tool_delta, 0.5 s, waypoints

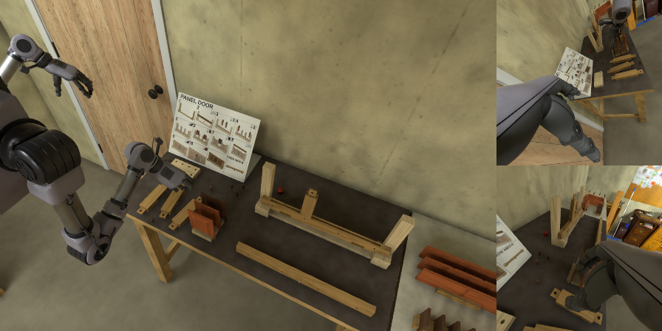R -224 951 766, 15 93 34, 86 4 -50, 54, tips 15 12 125, 24 81 126, 5 81 126, -11 40 66, -27 38 59. L -674 767 1054, -1 100 0, -100 -1 -5, 96, tips 15 12 123, 26 -105 124, 5 -106 125, -16 -106 122, -40 -102 103. Base. Camera 1141, 2 74 67, 100 -2 0

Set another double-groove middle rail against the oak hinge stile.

R460476558503477524501t500500500i500500500m500500500r500500500l500500500 L500500500 B500500500
